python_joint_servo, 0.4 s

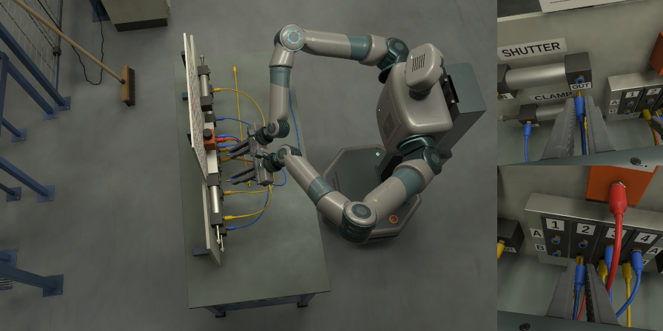R joints 109 9 -116 97 -124 67 -79, 753 28 1024, 72 1 -70, 1 -100 0, 14. L joints 123 35 -121 112 -123 60 -90, 753 183 1134, 77 0 -64, 1 -100 1, 14. Torso joints 696. Base. Camera 706 783 2715, -1 -38 -93, -99 11 -4
right.servo_j([1.894, 0.157, -2.018, 1.696, -2.157, 1.166, -1.373])
right.gripper.move(0.014)
left.servo_j([2.145, 0.616, -2.111, 1.949, -2.146, 1.043, -1.565])
left.gripper.move(0.014)
torso.move(0.696)
base.move(0.000, 0.000, 0.000)

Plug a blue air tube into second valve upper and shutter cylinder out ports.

right.servo_j([1.885, 0.152, -2.019, 1.648, -2.149, 1.142, -1.408])
right.gripper.move(0.000)
left.servo_j([2.139, 0.595, -2.109, 1.907, -2.122, 1.033, -1.592])
left.gripper.move(0.000)
